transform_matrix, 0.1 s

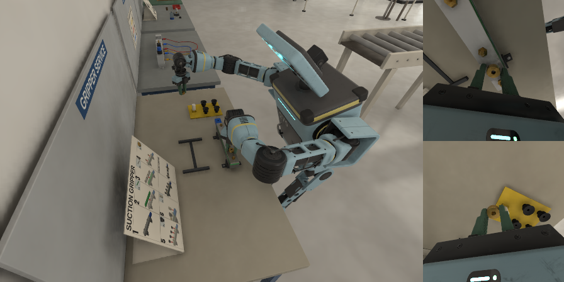R 586 -500 146, 0 1 -100, -79 -61 0, 25. L 397 9 95, 0 1 -100, -75 66 1, 33. Base. Camera 655 698 877, -15 -69 -70, -98 21 1
right matrix: 0.607 -0.794 -0.004 0.586 -0.794 -0.607 0.006 -0.500 -0.007 0.000 -1.000 0.146; gripper: 0.025
left matrix: -0.656 -0.754 -0.004 0.397 -0.754 0.656 0.006 0.009 -0.002 0.006 -1.000 0.095; gripper: 0.033
base: 0.000 0.000 0.000

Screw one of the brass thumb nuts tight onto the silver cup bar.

right matrix: 0.607 -0.794 -0.004 0.586 -0.794 -0.607 0.006 -0.500 -0.007 0.000 -1.000 0.145; gripper: 0.000
left matrix: -0.575 -0.818 -0.004 0.397 -0.818 0.575 0.004 0.009 -0.001 0.005 -1.000 0.095; gripper: 0.000
